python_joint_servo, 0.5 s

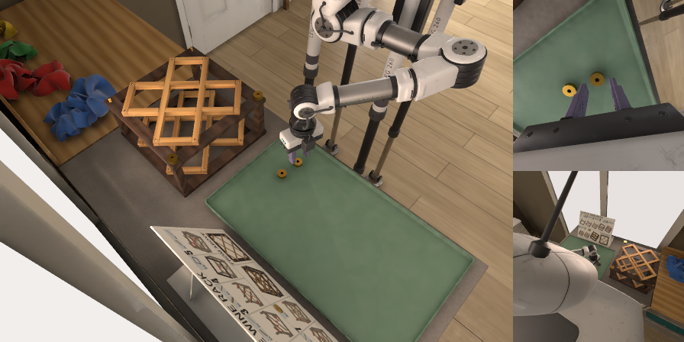R joints -95 99 95 138 88 80 63, 528 144 52, 0 0 -100, -96 27 0, 38. Torso joints 686. Base. Camera 1024 527 934, -35 -41 -84, -72 70 -4
arm.servo_j([-1.661, 1.723, 1.667, 2.414, 1.537, 1.392, 1.099])
arm.gripper.move(0.038)
torso.move(0.686)
base.move(0.000, 0.000, 0.000)

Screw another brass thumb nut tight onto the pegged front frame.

arm.servo_j([-1.646, 1.715, 1.685, 2.415, 1.557, 1.385, 1.085])
